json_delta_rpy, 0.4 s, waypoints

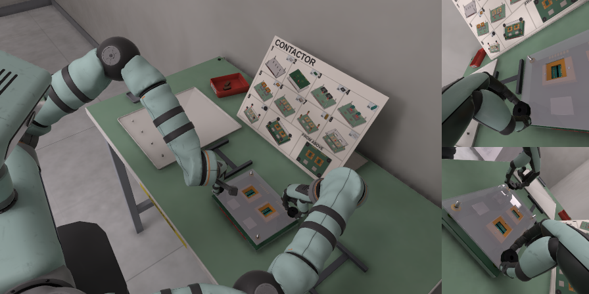R 622 -150 923, 0 0 -100, -15 99 0, 12, tips 13 23 104, 13 58 106, 5 38 55. L 503 14 921, 0 0 -100, -74 -67 0, 11, tips 13 -22 104, 12 -56 105, 5 -37 53. Base. Camera 211 -488 1647, 36 61 -70, 86 -51 0

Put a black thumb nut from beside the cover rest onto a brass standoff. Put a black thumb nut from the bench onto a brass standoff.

{"right": {"position": {"x": -0.7, "y": 0.2, "z": 0.1}, "rotation": {"roll": -0.1, "pitch": -0.3, "yaw": -17.0}, "grip": 0.00, "thumb": {"thumb_x": -1.0, "thumb_y": 6.0, "thumb_z": -1.0}, "index": {"index_x": 0.6, "index_y": -6.7, "index_z": -1.3}, "middle": {"middle_x": 0.0, "middle_y": 0.0, "middle_z": -0.5}}, "left": {"position": {"x": 0.3, "y": -0.1, "z": -0.1}, "rotation": {"roll": -0.1, "pitch": 0.4, "yaw": -16.7}, "grip": 0.00, "thumb": {"thumb_x": 0.0, "thumb_y": -13.0, "thumb_z": -3.0}, "index": {"index_x": 2.0, "index_y": 15.0, "index_z": -5.0}, "middle": {"middle_x": 0.0, "middle_y": -0.5, "middle_z": -0.5}}, "base": {"forward": 0.1, "left": -0.1, "turn_left": 0.0}}
